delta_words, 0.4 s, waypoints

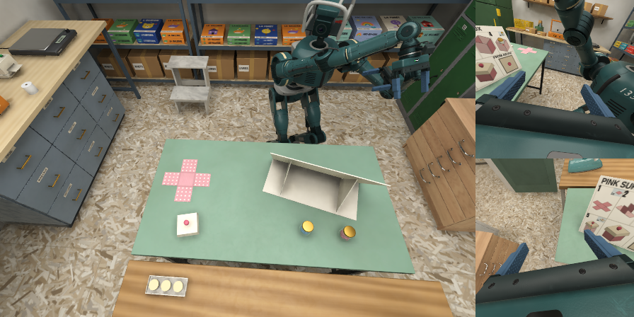R 632 559 644, 20 71 -68, -96 0 -28, 110. L 609 678 864, -99 16 -5, -4 4 100, 110. Base. Camera 1805, -2 84 54, 100 3 0

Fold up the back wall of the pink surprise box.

R left 1 near 1 tipaway 0 L left 12 down 2 near 31 tipaway 3 cw 2 tipright 11
